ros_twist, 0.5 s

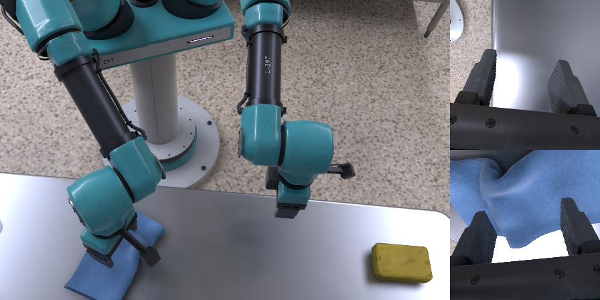R 761 -275 947, 0 0 -100, 67 -74 0, 72. L 806 61 993, 0 0 -100, 91 -42 0, 59. Camera 1102 -242 1795, -46 24 -85, 37 93 7

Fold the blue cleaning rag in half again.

right_twist: {linear: {x: -0.034, y: -0.029, z: 0.070}, angular: {x: 0.00, y: 0.00, z: 0.00}}
right_gripper: {position: 0.072}
left_twist: {linear: {x: 0.000, y: 0.000, z: 0.000}, angular: {x: 0.00, y: 0.00, z: 0.00}}
left_gripper: {position: 0.059}
